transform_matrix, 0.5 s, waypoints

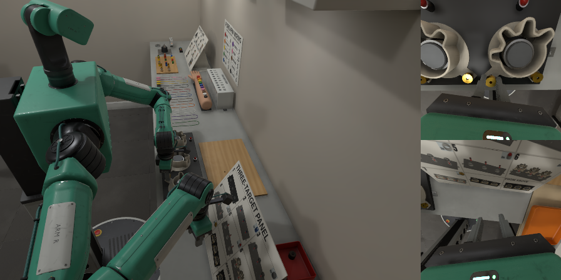R 339 -425 197, 0 0 -100, 15 -99 0, 36. L 342 -2 32, 0 0 -100, -34 -94 0, 22. Base. Camera 215 -825 900, 29 73 -62, 94 -34 3
right matrix: 0.989 0.148 -0.003 0.339 0.148 -0.989 0.002 -0.425 -0.003 -0.003 -1.000 0.197; gripper: 0.036
left matrix: 0.941 -0.338 0.001 0.342 -0.338 -0.941 -0.001 -0.002 0.001 0.000 -1.000 0.032; gripper: 0.022
base: 0.000 0.000 0.000

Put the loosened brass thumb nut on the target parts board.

right matrix: 0.989 0.148 -0.003 0.339 0.148 -0.989 0.001 -0.425 -0.002 -0.001 -1.000 0.198
left matrix: 0.890 -0.455 0.000 0.366 -0.455 -0.890 -0.001 0.012 0.001 0.001 -1.000 0.088; gripper: 0.000
